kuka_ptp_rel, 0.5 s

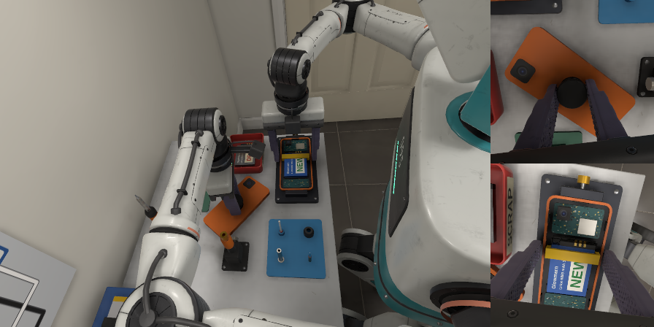R joints 87 45 -81 127 93 -97 -24, 347 -157 39, 0 0 -100, -96 -27 0, 83. L joints 92 13 -90 88 92 -90 98, 453 7 24, 0 0 -100, -39 92 0, 37. Torso joints 204. Base. Camera 206 285 601, 36 -53 -77, -92 -35 -18

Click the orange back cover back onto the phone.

R: PTP_REL {A1 3.43, A2 2.00, A3 3.52, A4 -0.86, A5 5.44, A6 -3.41, A7 -2.08}
L: PTP_REL {A1 3.17, A2 -1.22, A3 2.87, A4 -0.78, A5 3.03, A6 -3.61, A7 3.71}
L: GRIP(26.9)
